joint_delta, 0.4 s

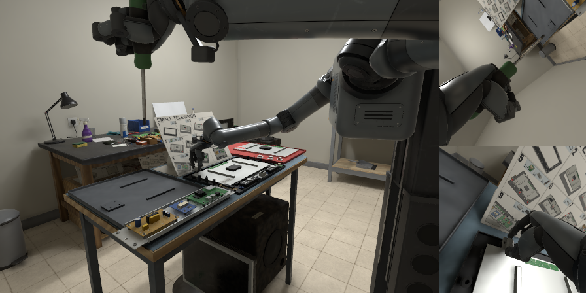R joints 41 31 -54 81 13 -80 87, 669 -164 39, 3 -1 -100, 84 -55 3, 9, tips 16 29 124, 25 63 125, 6 45 63, -14 43 56. L joints 119 144 -120 116 -43 21 40, 514 493 453, 88 45 -12, -44 89 13, 0, tips 23 -36 94, 25 -44 66, 6 -38 65, -13 -38 60. Torso joints 728. Base. Camera 202 795 370, 34 -92 -22, -94 -34 -1

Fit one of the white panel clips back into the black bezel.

R499498499495498505501491t502510498i499490497m500500500r500500500 L499500502500500501502500t500499500i500499498m500501494r500500500 B500500500
